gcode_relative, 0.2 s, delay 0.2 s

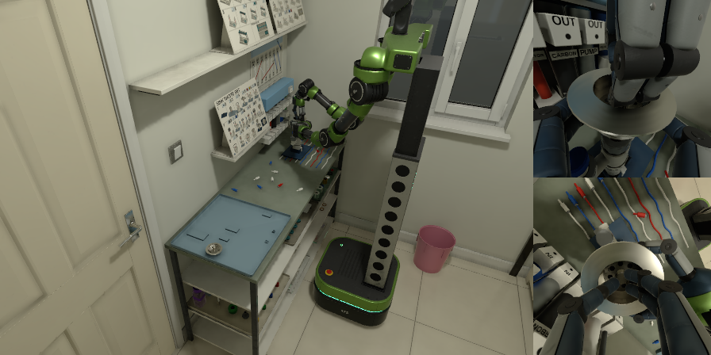R 590 -325 1032, -4 2 -100, -87 50 4, 6, tips 0 -12 145, 12 11 147, -12 11 147. L 586 -324 998, 62 -74 -26, -76 -65 1, 67, tips 0 42 145, 12 -44 147, -12 -41 147. Base. Camera -169 1647 1980, 37 -74 -56, -89 -45 0

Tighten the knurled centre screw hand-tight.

T1 G91 G1 X0.1 Y0.3 Z-3.1 A0.0 B0.0 C0.0 S6.1
T2 G91 G1 X0.0 Y0.0 Z0.0 A0.0 B0.0 C0.0 S52.3
